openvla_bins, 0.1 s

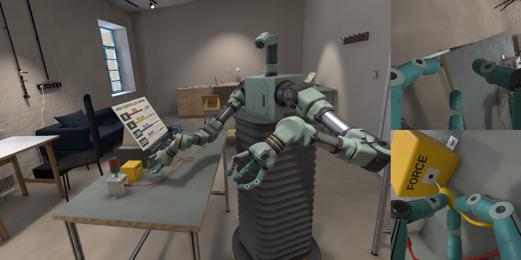R -231 212 1171, -68 64 36, 70 71 4, 9, tips 0 -19 146, 8 2 143, -9 2 144. L 135 160 722, -72 69 8, -68 -68 -28, 46, tips 0 31 147, 26 -15 146, -27 -15 146. Base. Camera 546, -9 -96 -27

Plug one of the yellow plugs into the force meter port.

125 128 129 128 128 128 0 128 128 128 128 128 128 128 128 128 128 128 128 128 128 128 82 128 128 128 128 128 128 128 128 128 128 128 128
